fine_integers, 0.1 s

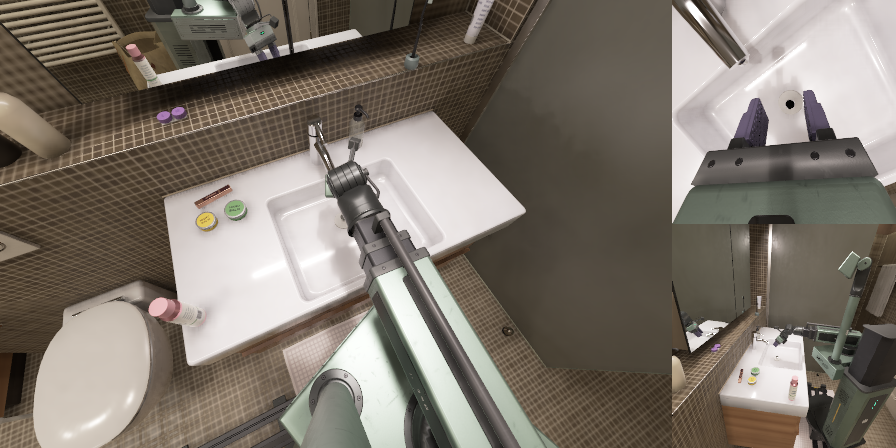R 307 469 876, 39 34 -86, 67 -74 0, 46. Base. Camera 2 214 1425, 34 32 -88, 69 -73 0
30720,46938,87601,-26703,-10243,-7424,4551,0,0,0

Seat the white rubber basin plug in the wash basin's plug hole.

done
